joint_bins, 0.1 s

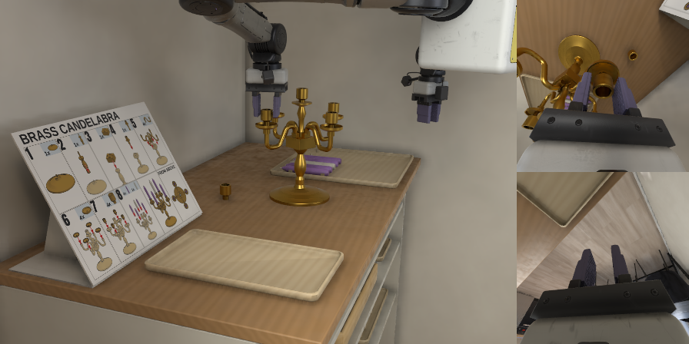R joints 75 69 -107 136 63 -73 77, 315 -290 1049, 0 0 -100, -8 -100 0, 28. L joints 92 45 -112 114 83 -71 -162, 463 198 1100, 0 -1 -100, 79 61 0, 36. Torso joints 524. Base. Camera -547 1145 1321, 71 -65 -26, -67 -74 1

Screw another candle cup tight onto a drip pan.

128 128 128 128 128 128 128 76 127 128 130 128 127 127 171 98 128 128 128 128
